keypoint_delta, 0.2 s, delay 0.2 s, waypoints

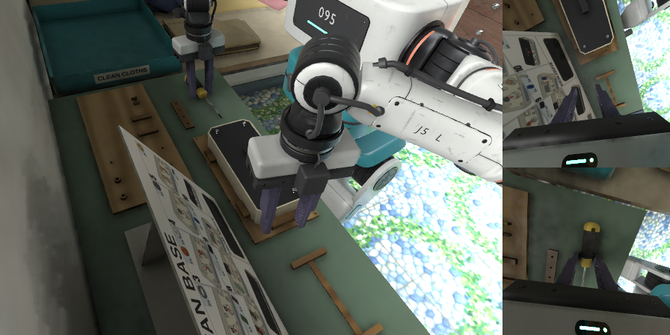R -95 575 806, 1 100 0, 84 -1 55, 38. L 88 429 281, 0 100 0, 97 0 25, 45. Base. Camera 583, 7 74 67, 100 -9 0

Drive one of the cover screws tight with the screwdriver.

R500499500532500521468500479 L500500499499500503500500502 B500500500
